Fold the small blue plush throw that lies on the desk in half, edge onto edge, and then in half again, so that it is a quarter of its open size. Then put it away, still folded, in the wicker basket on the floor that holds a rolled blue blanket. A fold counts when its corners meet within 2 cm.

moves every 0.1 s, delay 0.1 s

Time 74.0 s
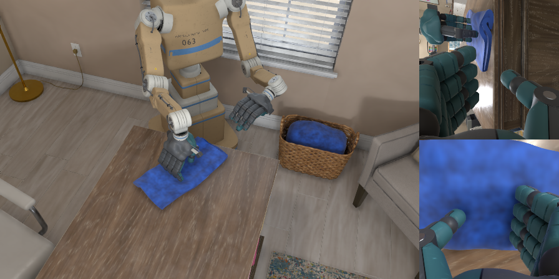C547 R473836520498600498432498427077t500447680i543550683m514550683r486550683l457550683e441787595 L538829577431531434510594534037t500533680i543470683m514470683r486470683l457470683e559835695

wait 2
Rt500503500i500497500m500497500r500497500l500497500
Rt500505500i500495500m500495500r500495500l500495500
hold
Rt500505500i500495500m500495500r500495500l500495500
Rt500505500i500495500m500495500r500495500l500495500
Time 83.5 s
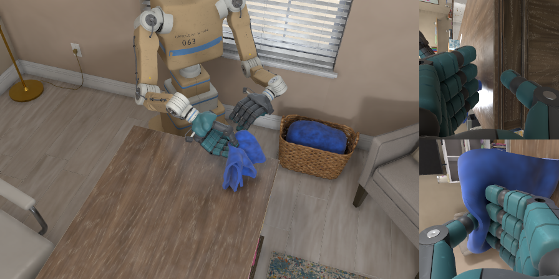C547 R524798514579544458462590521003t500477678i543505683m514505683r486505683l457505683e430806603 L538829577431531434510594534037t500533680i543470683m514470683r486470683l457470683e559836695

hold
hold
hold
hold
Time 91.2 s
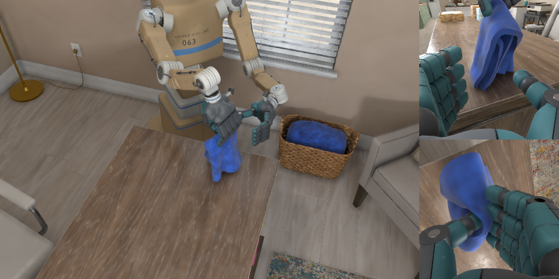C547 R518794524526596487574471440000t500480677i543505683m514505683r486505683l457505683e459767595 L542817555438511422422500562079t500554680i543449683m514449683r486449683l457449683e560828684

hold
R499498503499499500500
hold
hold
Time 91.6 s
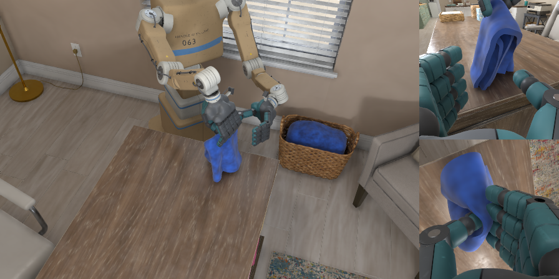C547 R517794524526596486575471440000t500480677i543505683m514505683r486505683l457505683e459768595 L542817555438511422422500562079t500554680i543449683m514449683r486449683l457449683e560828684

R500498502
hold
hold
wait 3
L491497503500501500500
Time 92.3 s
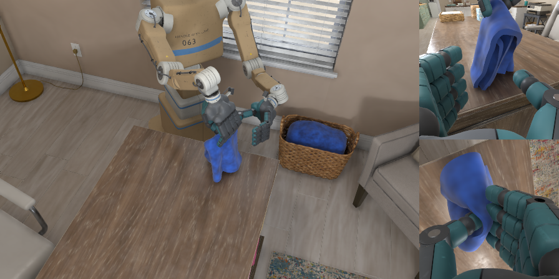C547 R518794524526596486575471440000t500480677i543505683m514505683r486505683l457505683e459768595 L542817555438511422422500562079t500554680i543449683m514449683r486449683l457449683e560828684

L482496505500502500500
L477496506500503500500
L477496506500504500500
L479496505
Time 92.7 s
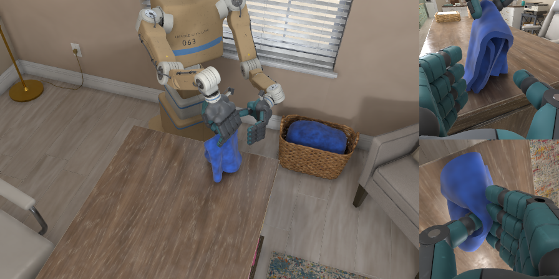C547 R518794524526596486575471440000t500480677i543505683m514505683r486505683l457505683e459768595 L535816557435511424424500565079t500554680i543449683m514449683r486449683l457449683e555830684

L483497504500503500500
L489497504
hold
hold
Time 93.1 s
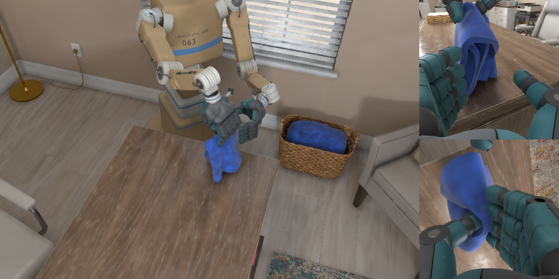C547 R518794524526596486575471440000t500480677i543505683m514505683r486505683l457505683e459768595 L529815558433511427426500567079t500554680i543449683m514449683r486449683l457449683e552831684

hold
R500490502501505499500 L504502509
R501483501502511497500 L509505518501500499500
R503485499504519495500 L514508527502500499500
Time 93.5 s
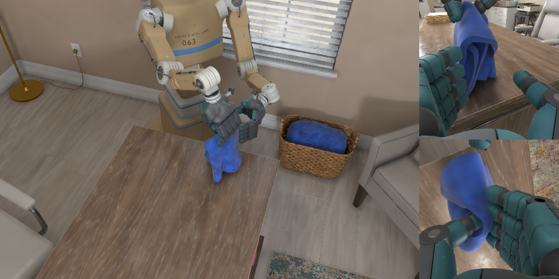C547 R518792524526595486571471436000t500480677i543505683m514505683r486505683l457505683e460766595 L530817560433511427426500567079t500554680i543449683m514449683r486449683l457449683e553833687

R505493497505526493500 L516509531502500498500
R505498496506529492500 L517511532502501498500
R505499497506530491500 L516510531502501498500
R505499497506530491500 L513508525
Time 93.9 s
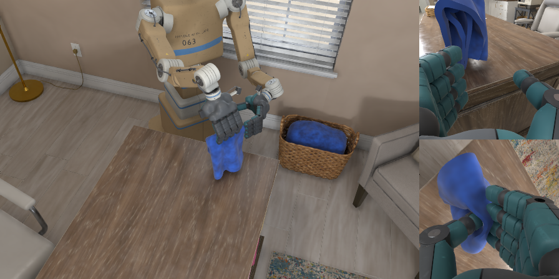C547 R520790522530594483538472412000t500480677i543505683m514505683r486505683l457505683e459765595 L537822573434516427426500567079t500554680i543449683m514449683r486449683l457449683e557837698

R505498496506530491500 L509505518
R504498496507529490500 L505502510501501500500
R504499496507529489500m500490496
R504499496507529489500r500490496
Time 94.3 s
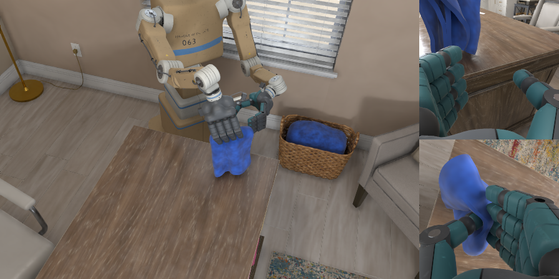C547 R523790519534591478491480403000t500481677i543505683m514505683r486505683l457505683e459768595 L541824579434517427426500567079t500554680i543449683m514449683r486449683l457449683e559838702

R505498496508529489500
R505498496508529489500
R505498496508528488500t500517494i500491496l500491496
R505498497509528488500
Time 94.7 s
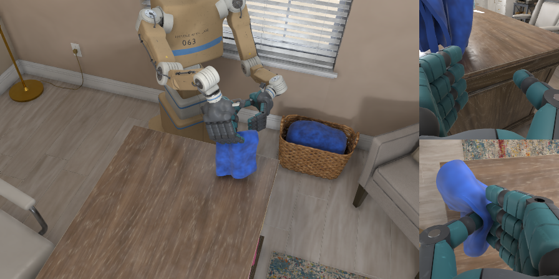C547 R525790516538588473448496415000t500481677i543505683m514505683r486505683l457505683e458770595 L541824579433518428426499568079t500554680i543449683m514449683r486449683l457449683e559838702

R505498496510528487500
R505499496510527487500i500490496l500490496
R504499496509527487500
R505498496509527487500
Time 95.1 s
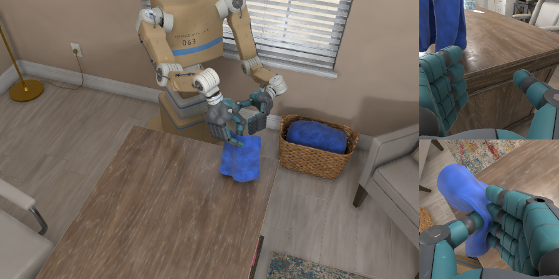C547 R528790513542585469419520444000t500481677i543505683m514505683r486505683l457505683e458772595 L541824579433518428426499568079t500554680i543449683m514449683r486449683l457449683e559838702

R505498496510527487500i500490495m500490495l500490495
R505498496511527486500r500490495
R505499497511526485500
R504499497511524485500
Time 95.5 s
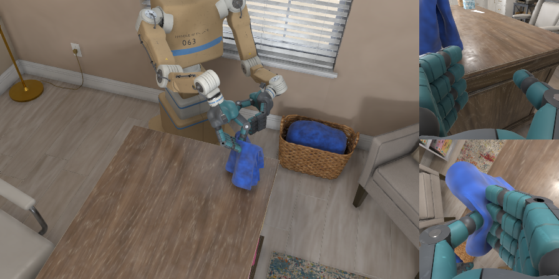C547 R530790510545581464411543485000t500481677i543505683m514505683r486505683l457505683e458773596 L541824579433518428426499568079t500554680i543449683m514449683r486449683l457449683e559838702

R504498497510522486500
R503497497508519489500
R503498499506515491500
R502498500505512493500
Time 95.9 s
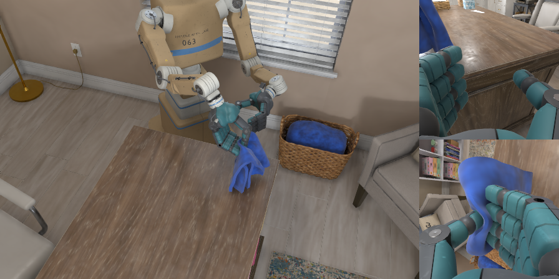C547 R532790508548578460421559519000t500481677i543505683m514505683r486505683l457505683e458775596 L541824579433518428426499568079t500554680i543449683m514449683r486449683l457449683e559838702

R500499500505511493500
R493505503502507493500
R484512508498502494500
R479516512497499494500
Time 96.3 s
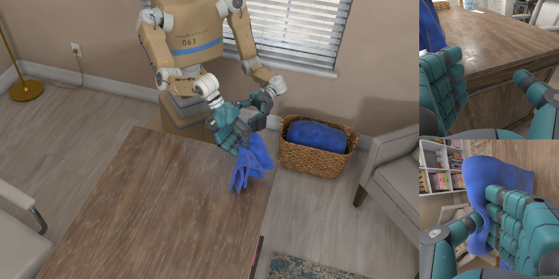C547 R531792509551575457431565532000t500481677i543505683m514505683r486505683l457505683e453784597 L541824579433518428426499568079t500554680i543449683m514449683r486449683l457449683e560838702

R477516513497498494500
R476517513498499494500
R477516513499499495500t500517493
R477516513499499496500
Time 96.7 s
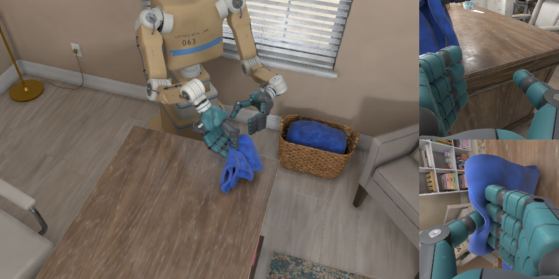C547 R521800514557568455437572529000t500481677i543505683m514505683r486505683l457505683e439800600 L541824579433518428426499568079t500554680i543449683m514449683r486449683l457449683e560838702

R477516513499498496500
R476517513499498495500
R476516513499499495500
R477516512499499496500
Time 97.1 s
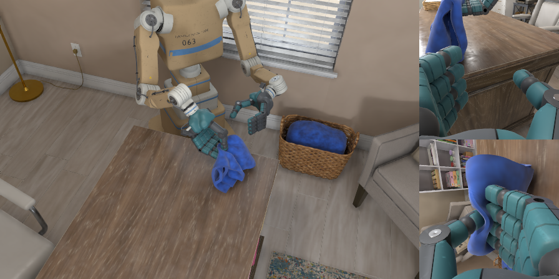C547 R511807519563563455441577526000t500481677i543505683m514505683r486505683l457505683e425810605 L541824579433518428426499568079t500554680i543449683m514449683r486449683l457449683e560838702

R478516512500498496500
R477516513500498496500
R477516513500499496500
R477516513500499496500
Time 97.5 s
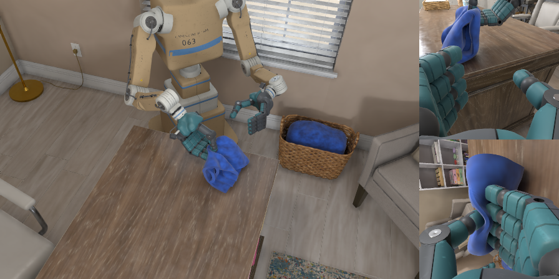C547 R501815525567559455445580524000t500481677i543505683m514505683r486505683l457505683e410816612 L541824579433518428426499568079t500554680i543449683m514449683r486449683l457449683e560838702

R477516513500499496500
R477515513500499496500
R477515513500499497500
R477515513501499497500
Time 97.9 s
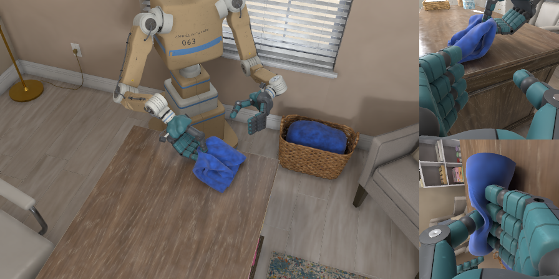C547 R491822530571555456450583524000t500481677i543505683m514505683r486505683l457505683e396819620 L541824579433518428426499568079t500554680i543449683m514449683r486449683l457449683e560838702

R477514513501498497500
R477513513
R479511512501499498500
R482509511
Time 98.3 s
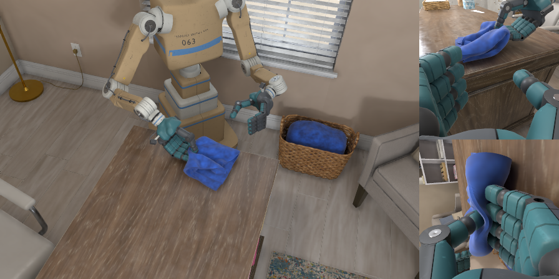C547 R481829535573553458452585524000t500481677i543505683m514505683r486505683l457505683e383818627 L541824579433518428426499568079t500554680i543449683m514449683r486449683l457449683e560838702

R485507509501499499500
R487506508502499500500
R488505507
R492502505
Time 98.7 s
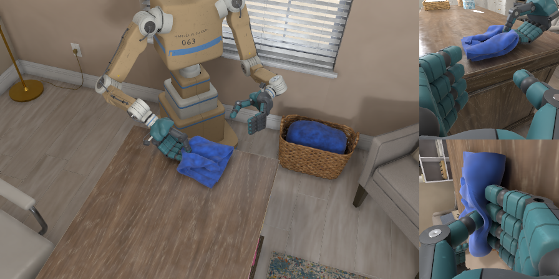C547 R474833539574553459453585525000t500481677i543505683m514505683r486505683l457505683e376816631 L541824579433518428426499568079t500554680i543449683m514449683r486449683l457449683e560838702

hold
hold
R501498501
hold
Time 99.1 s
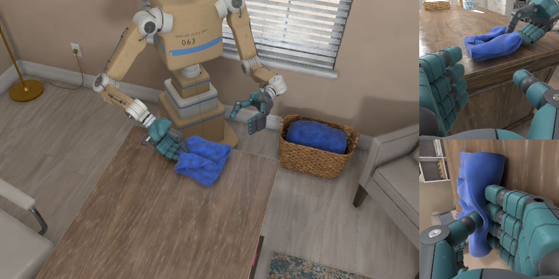C547 R473833539574553460453585525000t500481677i543505683m514505683r486505683l457505683e376816631 L541824579433518428426499568079t500554680i543449683m514449683r486449683l457449683e560838702

hold
R500498502
hold
L501499501
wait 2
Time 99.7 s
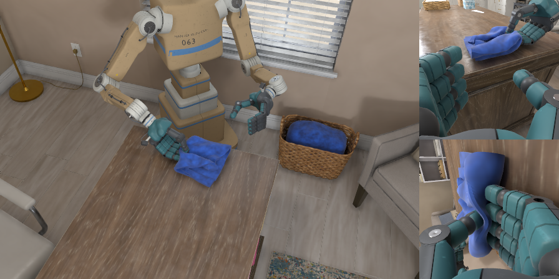C547 R473834539574553460453585525000t500481677i543505683m514505683r486505683l457505683e376816631 L541824579433518428426499568079t500554680i543449683m514449683r486449683l457449683e560838702

hold
L499497498506498503500t500494500i500506500m500506500r500506500l500506500
L498495495513496506500t500489500i500511500m500511500r500511500l500511500
L497494492519494509500t500488500i500512500m500512500r500512500l500512500
L496494491523492511500t500488500i500512500m500512500r500512500l500512500
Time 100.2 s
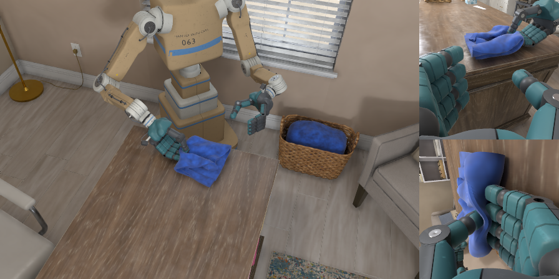C547 R473834539574553460453585525000t500481677i543505683m514505683r486505683l457505683e376816631 L540824577435523428424486564068t500549680i543455684m514455684r486455684l457455684e559837698

L496494490525492511500t500488500i500511500m500511500r500511500l500511500
L496493489525492512500t500497500i500501500m500501500r500501500l500501500
L496494488525491512500t500488498i500504499m500504499r500504499l500504499
L496496488525490511500t500496500i500503500m500503500r500503500l500503500
